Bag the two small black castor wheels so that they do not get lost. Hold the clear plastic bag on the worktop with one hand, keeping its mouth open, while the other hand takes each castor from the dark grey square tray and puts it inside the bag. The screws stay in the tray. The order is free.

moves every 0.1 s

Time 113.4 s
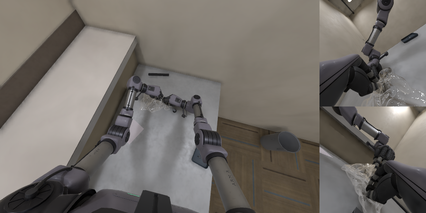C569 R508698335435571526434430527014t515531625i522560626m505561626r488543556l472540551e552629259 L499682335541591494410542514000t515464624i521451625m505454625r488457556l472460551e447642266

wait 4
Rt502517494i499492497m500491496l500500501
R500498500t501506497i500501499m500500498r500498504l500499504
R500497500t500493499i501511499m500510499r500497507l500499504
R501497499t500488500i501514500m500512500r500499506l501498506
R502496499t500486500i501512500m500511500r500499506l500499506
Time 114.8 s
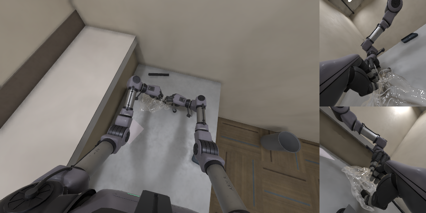C569 R515693333436573524431432526040t515519624i523574625m505575625r489540566l473538559e552639248 L498682335541591494410542514000t515464624i521451625m505454625r488457556l472460551e447641266

R523492489502489492500
R514493492505487491500
R509494494507486491500
R507495494507486491500
R507496493507486490500
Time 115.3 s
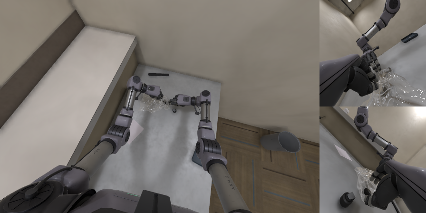C569 R524690328445582517417444502040t515519624i523574625m505575625r489540566l473538559e554637249 L498682335541591494410542514000t515464624i521451625m505454625r488457556l472460551e447642266

R506496493507487490500
R505497494507486491500
R504499494507486491500
R503500494507487490500
R502502493507486490500
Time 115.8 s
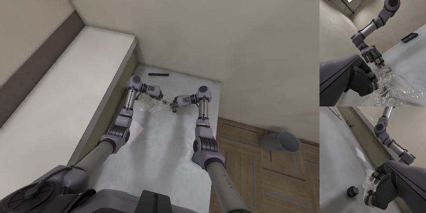C569 R527689324457589517412463470040t515519624i523574625m505575625r489540566l473538559e551636251 L498682335541591494410542514000t515464624i521451625m505454625r488457556l472460551e447642266

R502503494507486491500
R502503495507486490500
R501504495507487490500
R500505494507487491500
R499506494507486490500
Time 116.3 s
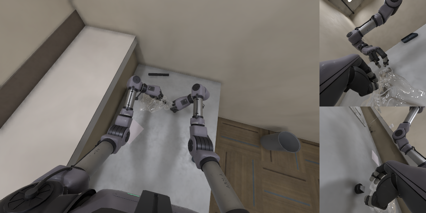C569 R528692321469593520419485444040t515519624i523574625m505575625r489540566l473538559e545635252 L498682335541591494410542514000t515464624i521451625m505454625r488457556l472460551e447642266

R498506495507487491500
R498504498504493495500
R499501499501498498500
hold
hold
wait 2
